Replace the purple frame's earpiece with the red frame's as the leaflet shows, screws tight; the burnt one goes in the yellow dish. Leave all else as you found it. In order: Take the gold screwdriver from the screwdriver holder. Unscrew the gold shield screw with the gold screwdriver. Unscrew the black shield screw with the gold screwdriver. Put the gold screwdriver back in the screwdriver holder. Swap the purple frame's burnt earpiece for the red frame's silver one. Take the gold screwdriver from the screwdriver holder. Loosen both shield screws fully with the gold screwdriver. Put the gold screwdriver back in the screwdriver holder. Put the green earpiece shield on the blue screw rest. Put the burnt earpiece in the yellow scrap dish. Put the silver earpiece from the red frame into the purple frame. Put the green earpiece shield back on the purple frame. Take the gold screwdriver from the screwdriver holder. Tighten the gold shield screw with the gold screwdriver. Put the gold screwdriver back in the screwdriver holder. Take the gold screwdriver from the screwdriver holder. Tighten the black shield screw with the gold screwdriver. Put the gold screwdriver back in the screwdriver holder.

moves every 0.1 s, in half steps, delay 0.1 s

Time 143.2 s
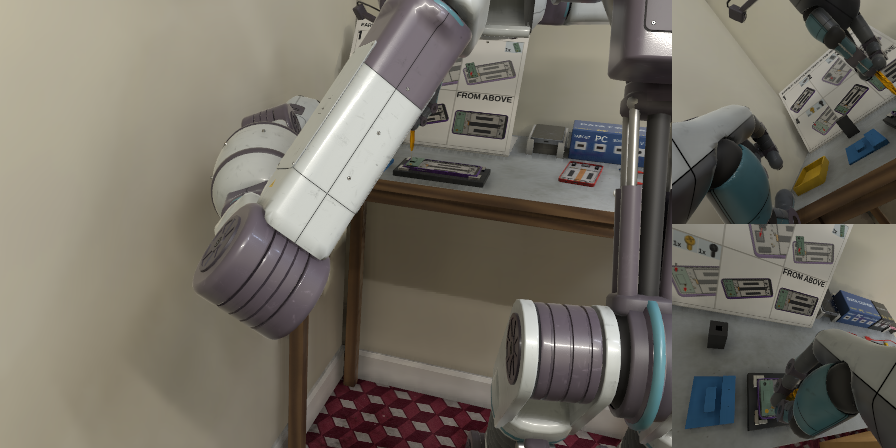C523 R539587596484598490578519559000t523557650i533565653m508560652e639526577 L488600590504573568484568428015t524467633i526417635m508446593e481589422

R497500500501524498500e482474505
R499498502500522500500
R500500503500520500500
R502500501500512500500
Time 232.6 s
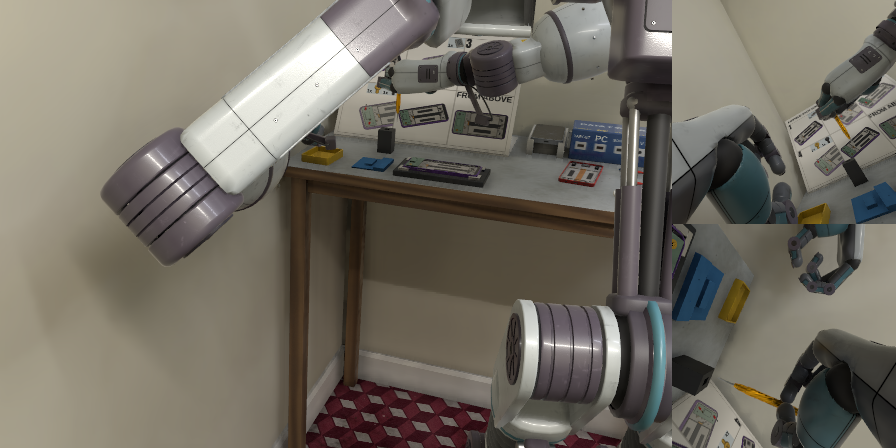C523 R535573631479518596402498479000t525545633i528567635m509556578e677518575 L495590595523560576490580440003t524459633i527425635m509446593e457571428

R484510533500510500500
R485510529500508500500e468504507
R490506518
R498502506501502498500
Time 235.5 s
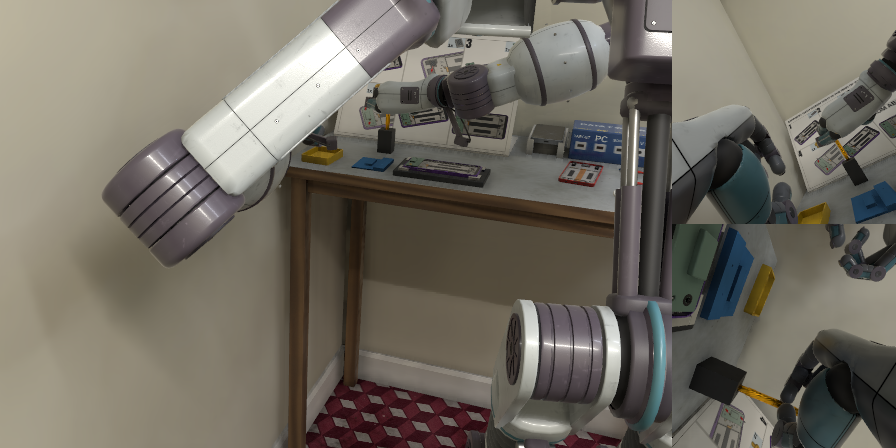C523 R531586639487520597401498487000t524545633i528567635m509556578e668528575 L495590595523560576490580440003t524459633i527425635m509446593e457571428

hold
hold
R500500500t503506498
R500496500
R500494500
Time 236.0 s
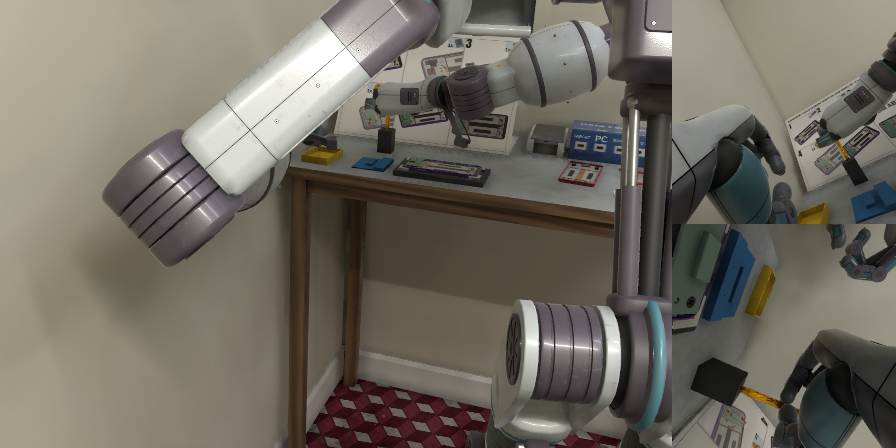C523 R531586639487520597401498487000t523545633i528567635m509556578e668528575 L495590595523560576490580440003t524459633i527425635m509446593e457571428

R499494502
hold
R500498500
hold
hold
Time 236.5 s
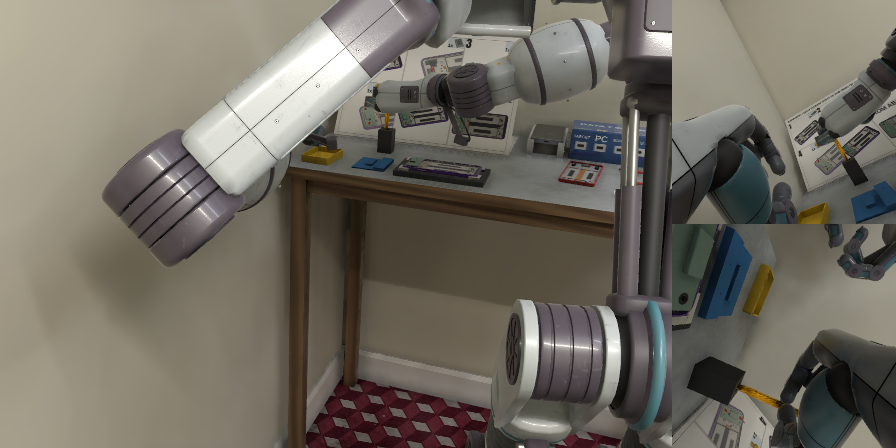C523 R531585639487520597401498487000t524545634i528567635m509556578e668528575 L495590595523560576490580440003t524459633i527425635m509446593e457571428

R503500500
hold
R503502500
hold
hold
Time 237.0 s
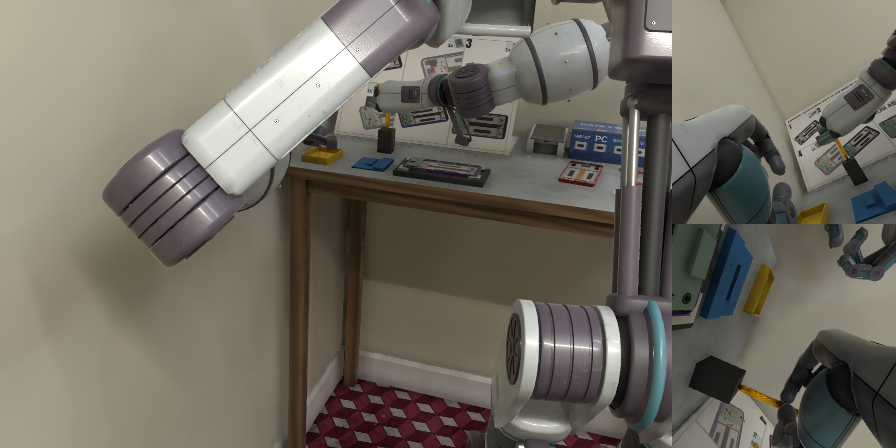C523 R532586639487520597401498487000t524545634i528567635m509556578e669528575 L495590595523560576490580440003t524459633i527425635m509446593e457571428

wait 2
R500502500
R500504500
R498504499
R500504500
R500504500
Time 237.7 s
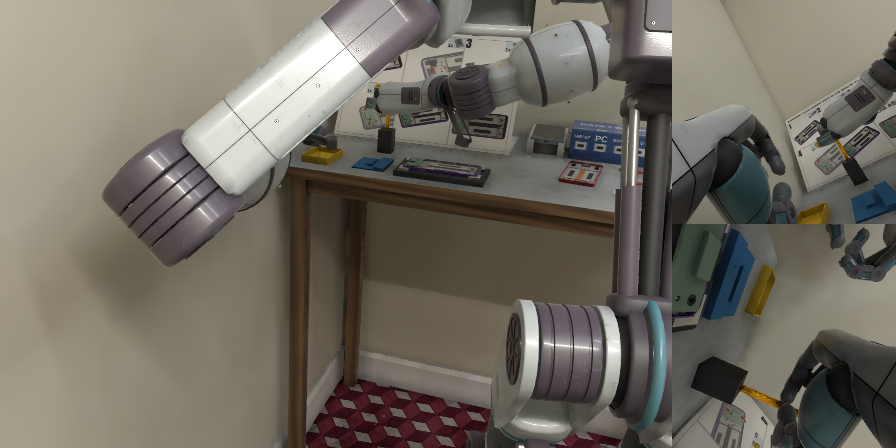C523 R532586639487520597401498487000t524545634i528567635m509556578e669528575 L495590595523560576490580440003t524459633i527425635m509446593e457571428

hold
hold
hold
R500504500
R500508500
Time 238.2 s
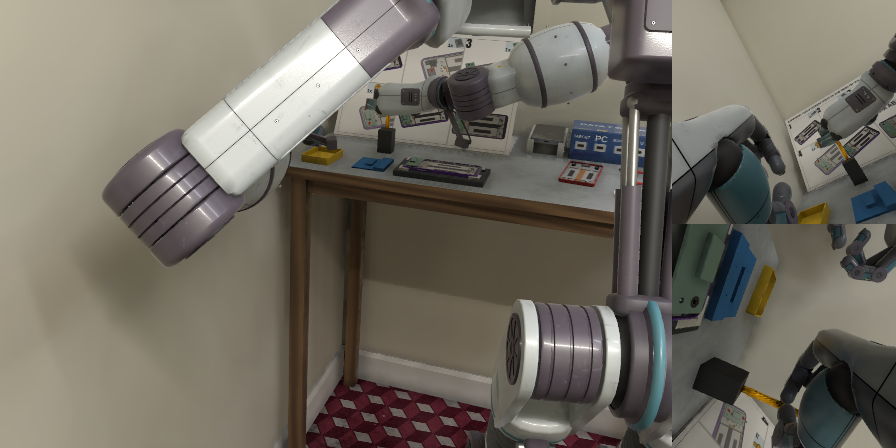C523 R532587639487520597401498487000t524545634i528567635m509556578e669529575 L495590595523560576490580440003t524459633i527425635m509446593e457571428

R500510500
R500514500
R500518500
R500518500e494504501
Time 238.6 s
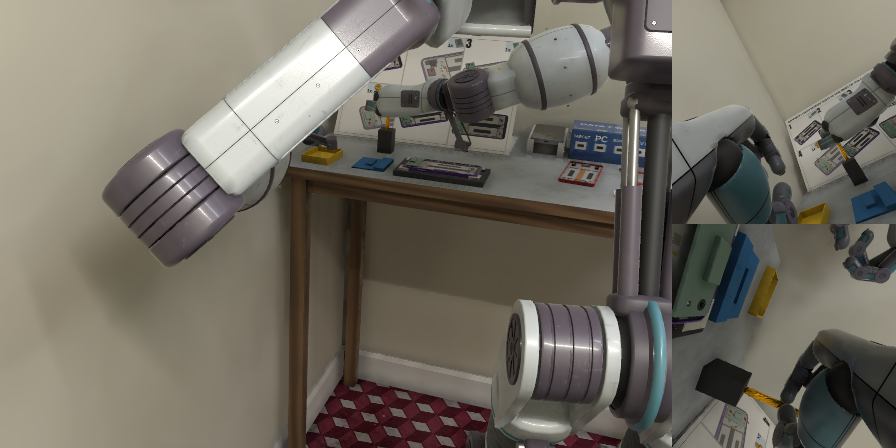C523 R532588639487520597401498487000t523545634i528567635m509556578e669530575 L495590595523560576490580440003t524459633i527425635m509446593e457571428

R500514500 L499500502
R500510500
Rt503507496i501495497
R500506500
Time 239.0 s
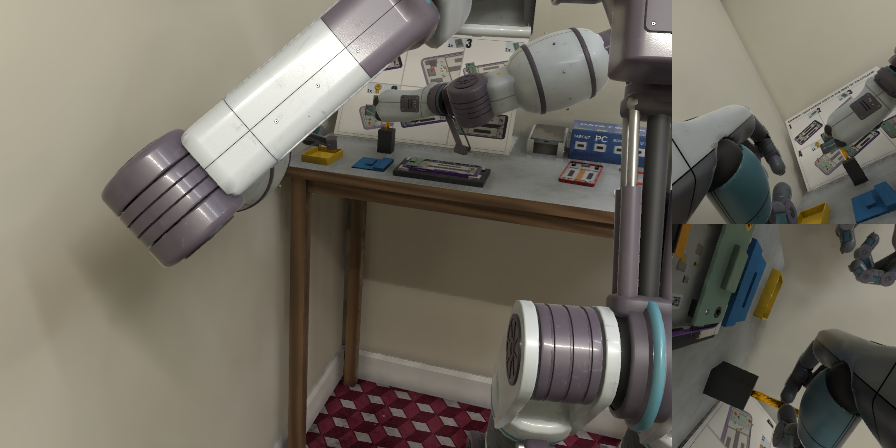C523 R532590639487519597401498487000t523545634i527568636m509556578e668531575 L495590595523560576490580440003t524459633i527425635m509446593e457571428

hold
hold
Rt501503499i501497499
Rt499500500i500499500
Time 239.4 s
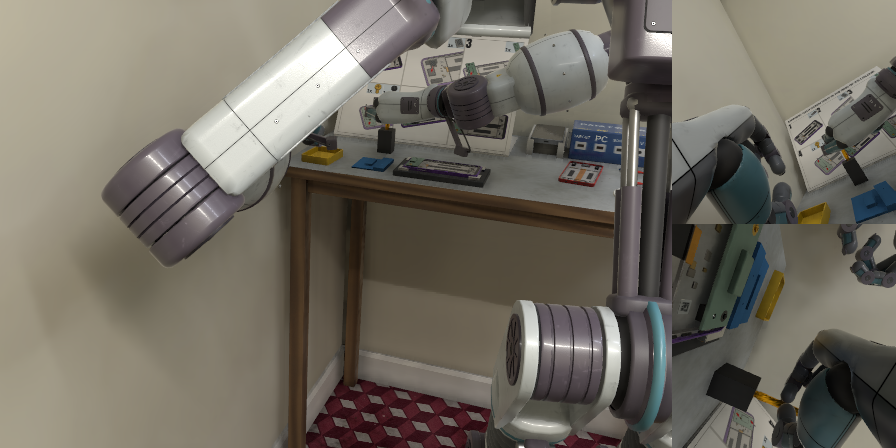C523 R532591639487520597401498487000t524545633i527568636m509556578e668531575 L495590595523560576490580440003t524459633i527425635m509446593e457571428

Rt500499500i500501500
hold
Rt500498500i500502499
Rt500497500i499505500m500499504
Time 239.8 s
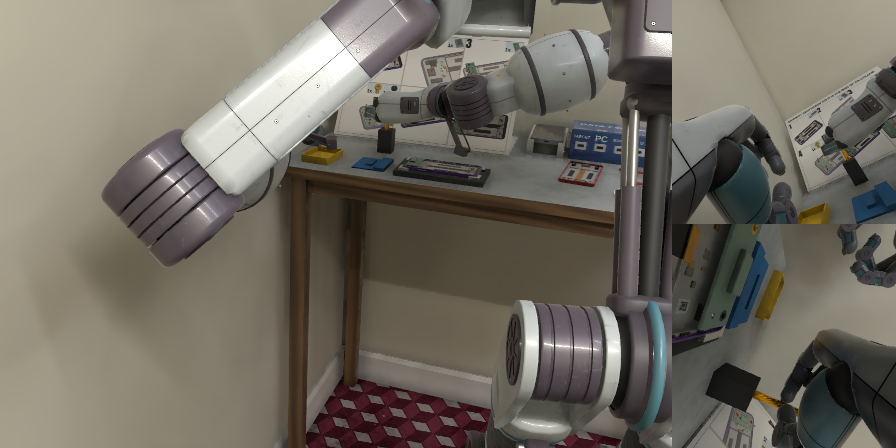C523 R532591639487520597401498487000t524544633i527569636m509556578e668531575 L495590595523560576490580440003t524459633i527425635m509446593e457571428

Rt500494500i499507500m500499507
Rt500491501i499509500m500500507
Rt500490500i499510499m500500508
Rm500500507
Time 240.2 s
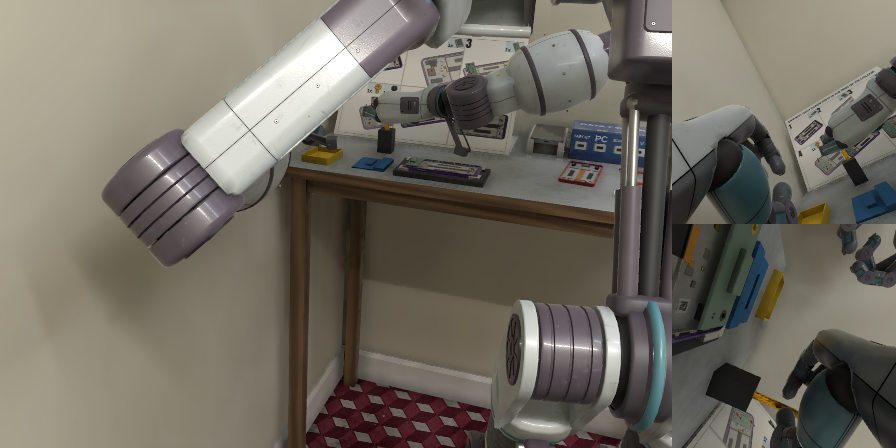C523 R532591639487520597401498487007t524538634i526576636m509555584e668531575 L495590595523560576490580440003t524459633i527425635m509446593e457571428

Rt500498499i499504500m500499506
hold
hold
Rm500500501
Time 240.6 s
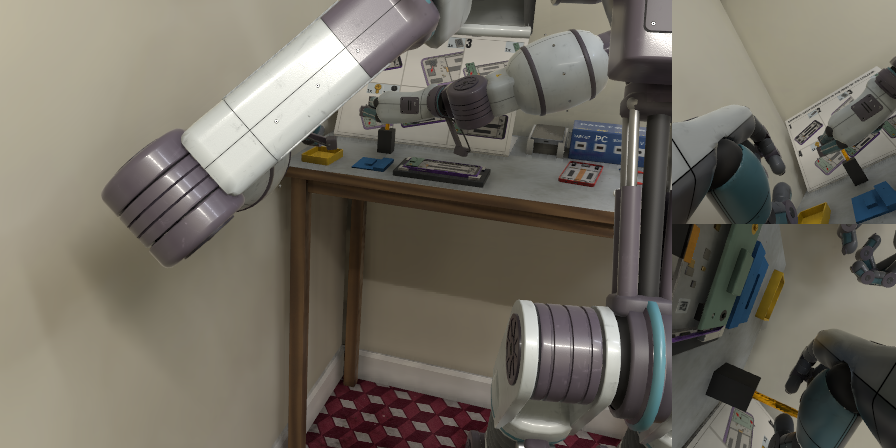C523 R532591639487520597401498487015t524533633i525583635m509554593e668531575 L495590595523560576490580440003t524459633i527425635m509446593e457571428

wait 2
Rt500499502i500502503m500500501
Rt501492510i500511512m499501514
Rt501477519i502528519m498518542
Rt500464517i503538514m499545555
Rt499468510i506532505m501571543
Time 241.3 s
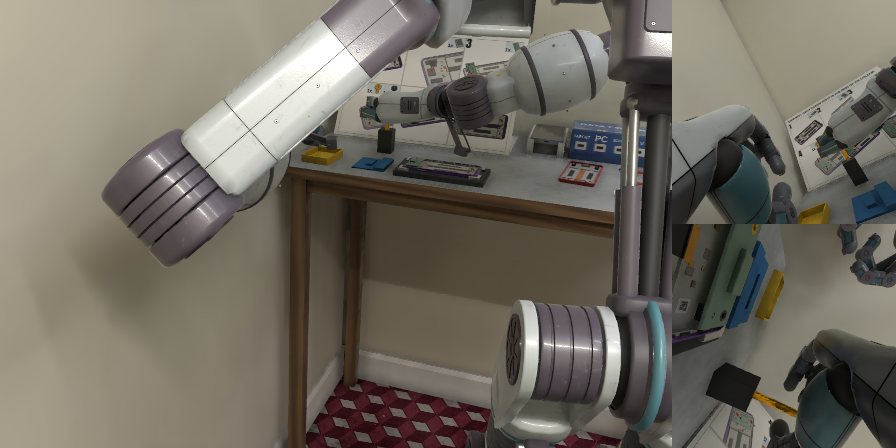C523 R532591639487520597401498487033t525524644i525598649m508556612e668531575 L495590595523560576490580440003t524459633i527425635m509446593e457571428

Rt498478501i507516499m501559521
Rt498490499i505505499m502529502
Rt498494498m501511499
hold
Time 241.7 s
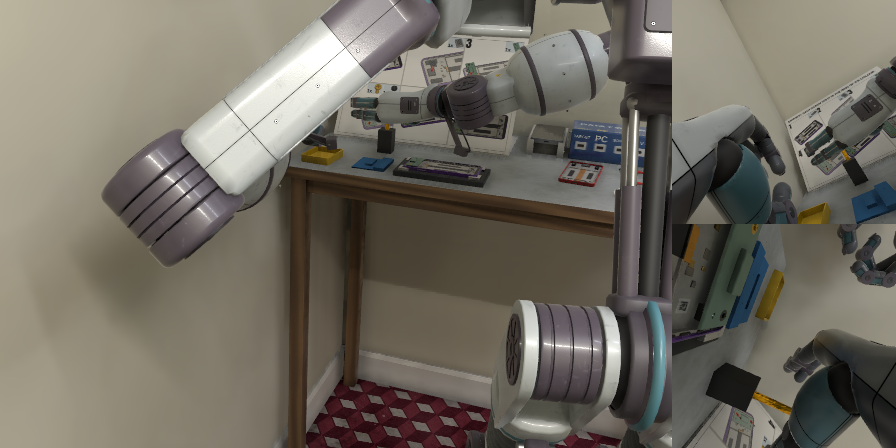C523 R532591639487520597401498487117t523489653i533628654m508626655e668531575 L495590595523560576490580440003t524459633i527425635m509446593e457571428

Rt499502500i500499500m500499500
R501500498500496500500t500508501i500496501m500493500
R504500498498492499500t500511501i500493501m500490500
R504498498500486500500t500511500i500491500m500489500
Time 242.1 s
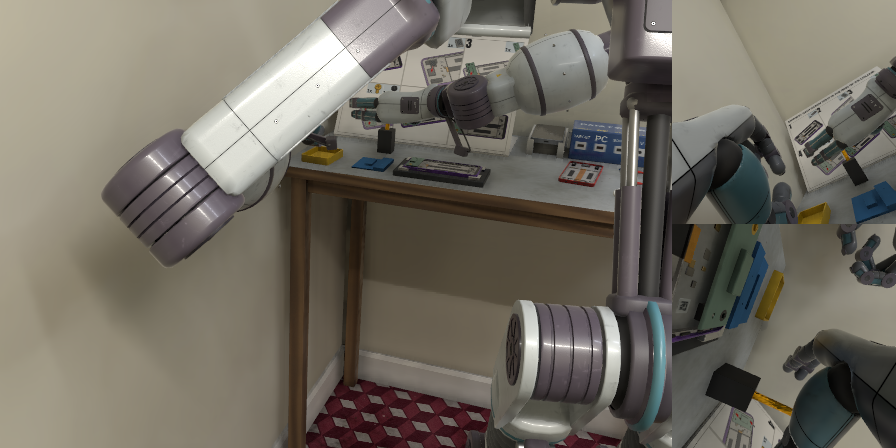C523 R532591639486520597401498486116t522491653i533627654m509626654e669531574 L495590595523560576490580440003t524459633i527425635m509446593e457571428

R505498496501482498500t500510500i500490500m500489500
R508502496501482498500t500510500i501490499m500489500
R505498496500482500500t500511500i501490500m500490500
R504500498500480500500t500511500i500490500m500490500
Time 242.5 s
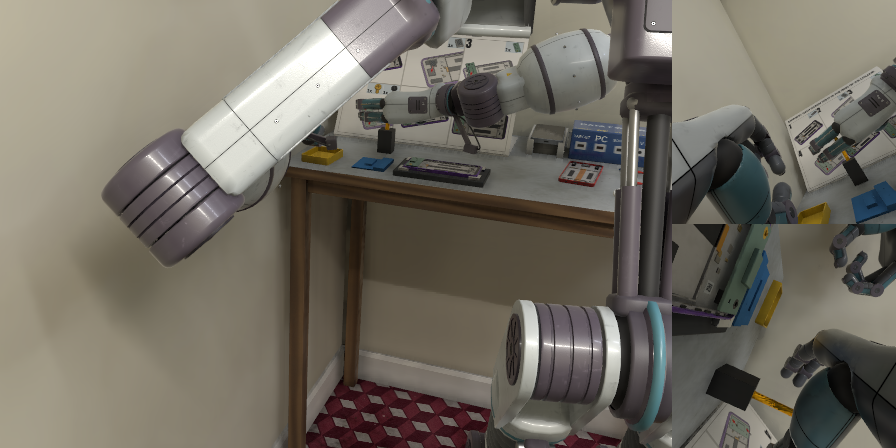C523 R532591638475519595403499475089t522504653i533614655m509612654e674532573 L495590595523560576490580440003t524459633i527425635m509446593e457571428

R506500499501480498500t500511500i500490500m500489500
R506502499501480498500t500511500i500489500m500489500
R506500499502480501500t500510500i500489500m500489500
R500500497502478501500t500509500i500489500m500489500
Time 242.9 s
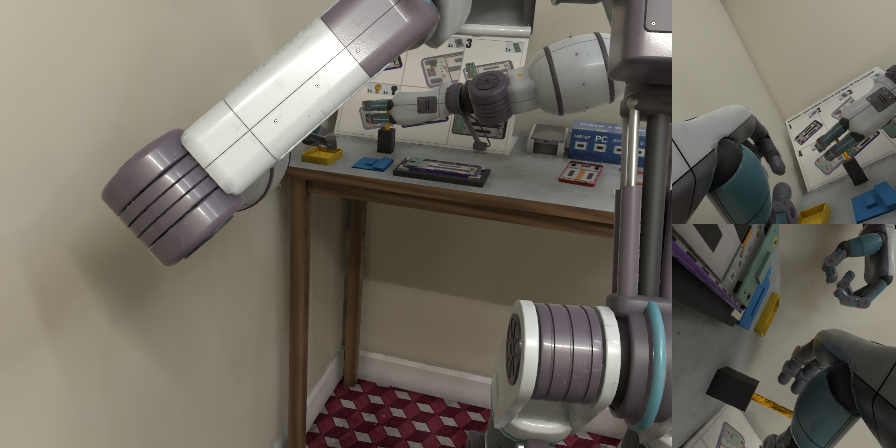C523 R533591637462519590408500461062t522518653i534601654m509599654e680536570 L495590595523560576490580440003t524459633i527425635m509446593e457571428

R503500500503480502500t500508500i500489500m500489500
R500498500505482503500t500508500i500489500m500490500
R502502501505484503500t500509500i500495500m500495500
R507504505507488505500t500502500i500495500m500496500e479634422
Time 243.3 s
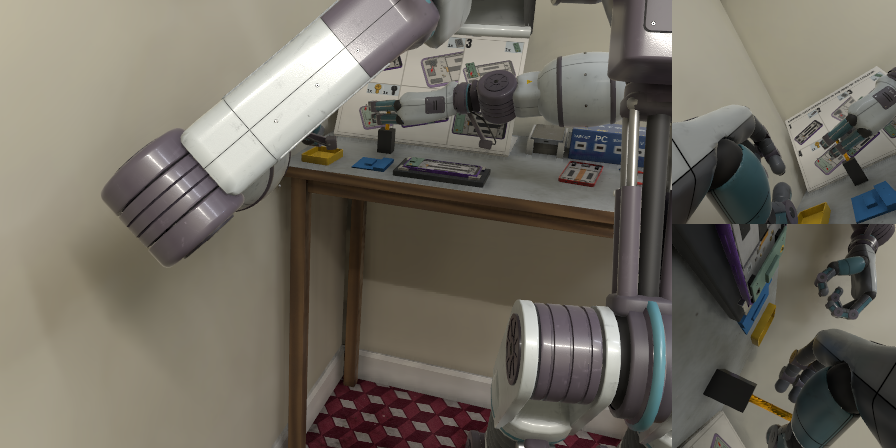C523 R532590637448517584415500448037t522528653i534587655m509585655e684556561 L495590595523560576490580440003t524459633i527425635m509446593e457571428

R508506503510488507500t500503500i500496500
R506508502511490508500t500499500i500499500m500499500
R503502502511490508500t500505499i500498499m500497499
R500500503508492506500t500501500i500499500m501500500
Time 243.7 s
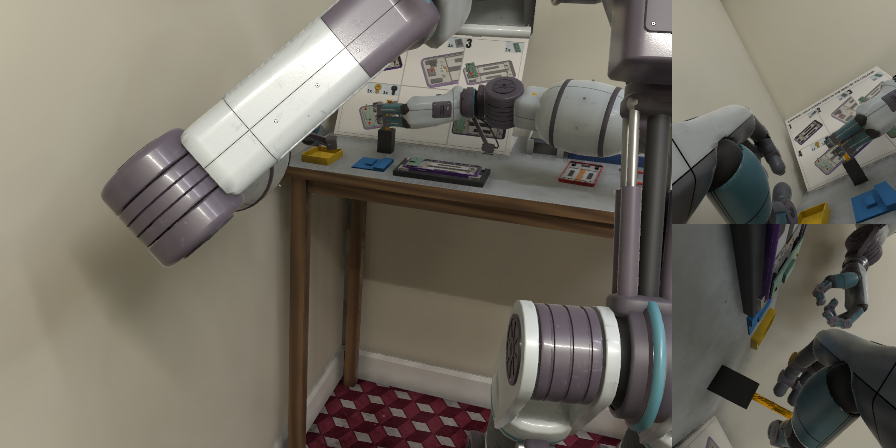C523 R533591637440511579420500440029t522533653i534582655m509581654e679580546 L495590595523560576490580440003t524459633i527425635m509446593e457571428

Rt500502500i500498500m500499500
Rt500506499i499496500m500497499
Rt499500500i500500501m500501500
Ri500501500
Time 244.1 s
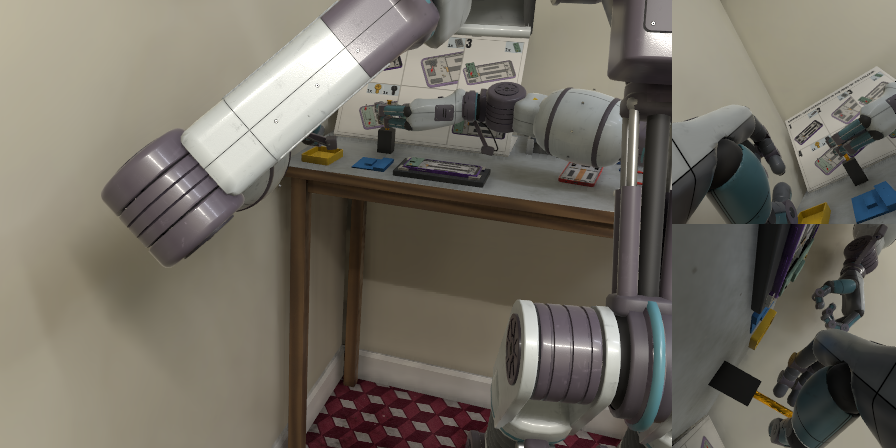C523 R533591637437506577423500437024t522536653i534580654m509580654e675585542 L495590595523560576490580440003t524459633i527425635m509446593e457571428

Rt500499501i500498500m500499501
Rt500503501i500494500m500496501
Rt500504500i500495500m500495500
Rt500505500i500494500m500494500
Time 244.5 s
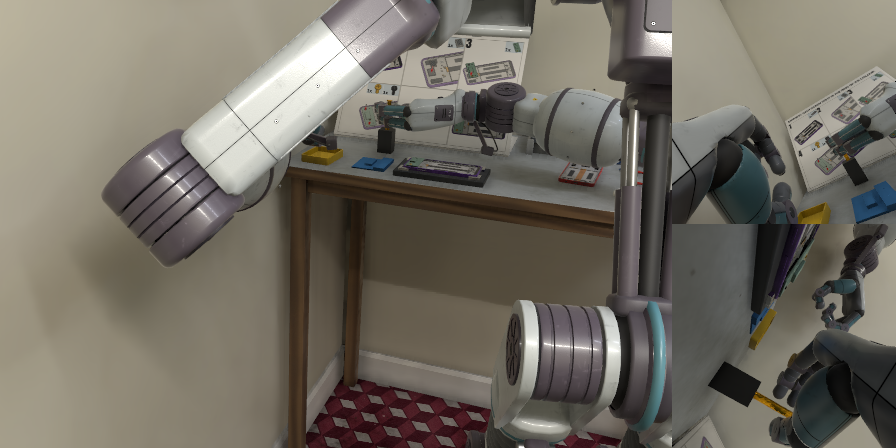C523 R533591637437506577422500437019t521537653i533576655m509578655e675585542 L495590595523560576490580440003t524459633i527425635m509446593e457571428

Rt500505500i500494500m500494500
Ri500494500m500495500
Rt500505500i500494500m500494500
Rt500505500i500498500m500494500
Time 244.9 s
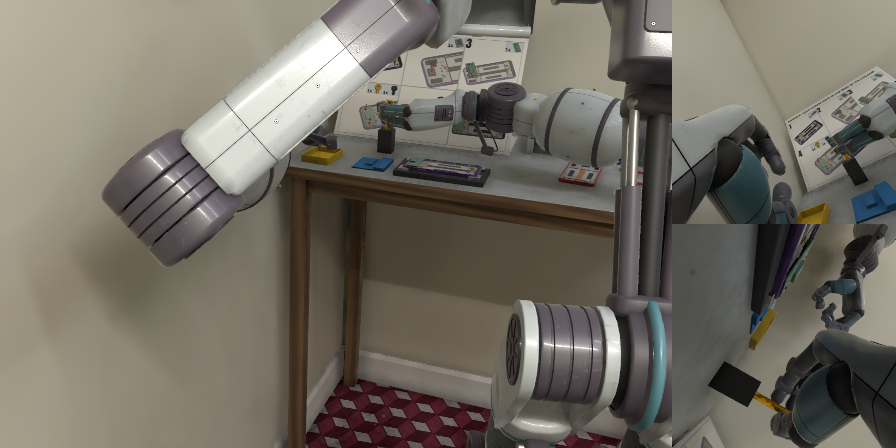C523 R533591637437506577422500437009t521542653i534571655m509571655e675585542 L495590595523560576490580440003t524459633i527425635m509446593e457571428

Rt500500499i500499499m500494499
Rt500506498i499495498m500498498
Rt501511496i499493497m499496497
Rt501517495i498491497m499495496
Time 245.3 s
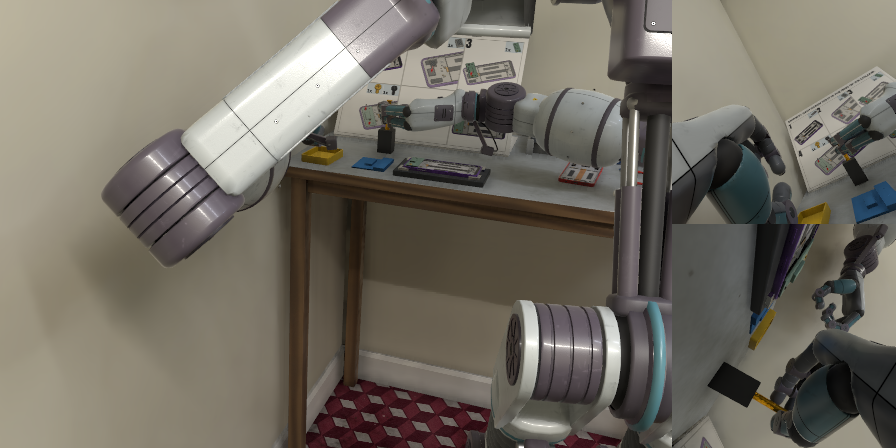C523 R533591637437506577422500437006t521542653i534569655m509568655e675585542 L495590595523560576490580440003t524459633i527425635m509446593e457571428

hold
R500498500
R500494500
R502488501
